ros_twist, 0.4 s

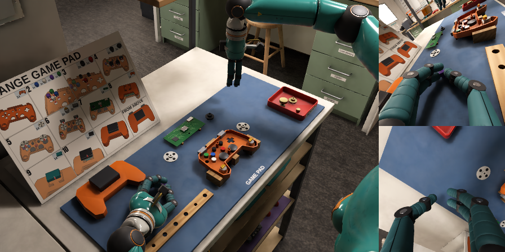R 629 -285 102, 0 0 -100, -61 79 0, 19, tips 0 -19 146, 12 18 147, -12 17 147. L 552 133 32, 40 -85 -36, -85 -19 -49, 2, tips 0 12 145, 12 -5 145, -12 -10 147. Base. Camera 147 525 720, 47 -58 -66, -78 -63 0

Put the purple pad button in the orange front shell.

right_twist: {linear: {x: 0.000, y: 0.000, z: 0.000}, angular: {x: 0.00, y: 0.00, z: 0.00}}
right_gripper: {position: 0.020}
right_thumb: {thumb_x: 0.000, thumb_y: 0.000, thumb_z: 0.000}
right_index: {index_x: 0.000, index_y: 0.000, index_z: 0.000}
right_middle: {middle_x: 0.000, middle_y: 0.000, middle_z: 0.000}
left_twist: {linear: {x: -0.001, y: 0.004, z: -0.007}, angular: {x: 0.00, y: 0.00, z: 0.00}}
left_gripper: {position: 0.000}
left_thumb: {thumb_x: 0.000, thumb_y: 0.000, thumb_z: 0.000}
left_index: {index_x: 0.000, index_y: 0.000, index_z: 0.000}
left_middle: {middle_x: 0.000, middle_y: 0.000, middle_z: 0.000}
cmd_vel: {linear: {x: 0.000, y: 0.000}, angular: {z: 0.000}}
